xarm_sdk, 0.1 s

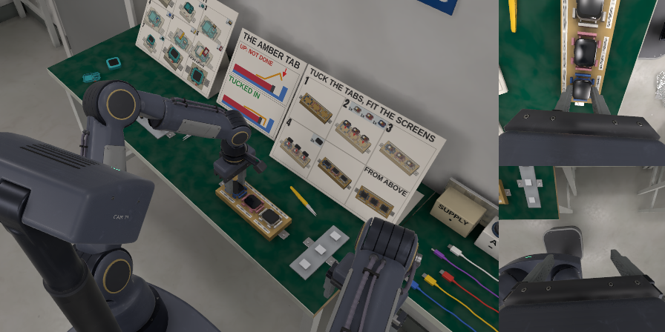R 301 -255 283, 0 0 -100, 0 -100 0, 110. L 501 228 44, 0 0 -100, -100 7 1, 35. Camera -81 -337 1085, 48 43 -76, 66 -75 0
right.set_servo_cartesian([301.5, -254.8, 283.1, 180.0, 0.1, 0.0])
right.set_gripper_position(850)
left.set_servo_cartesian([500.9, 227.9, 44.1, 179.7, 0.1, -94.2])
left.set_gripper_position(271)

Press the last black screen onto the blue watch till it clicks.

right.set_servo_cartesian([301.1, -254.8, 283.5, 180.0, 0.1, 0.0])
left.set_servo_cartesian([501.1, 227.2, 48.3, 179.7, 0.2, -94.2])
left.set_gripper_position(233)
